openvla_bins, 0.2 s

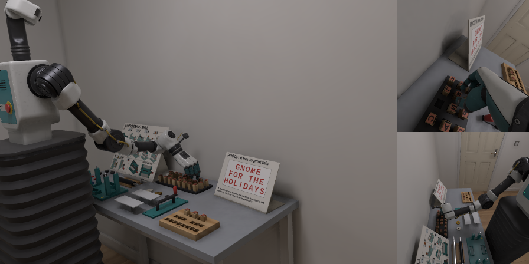R -19 214 1659, 23 91 33, 71 8 -70, 10, tips 15 29 124, 15 64 125, 6 44 75, -10 40 67, -21 39 60. Base. Camera 595, -8 -98 -20

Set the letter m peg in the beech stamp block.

129 134 129 128 128 128 26 128 128 128 128 128 128 128 128 128 128 128 128 128 128 128 128 128 128
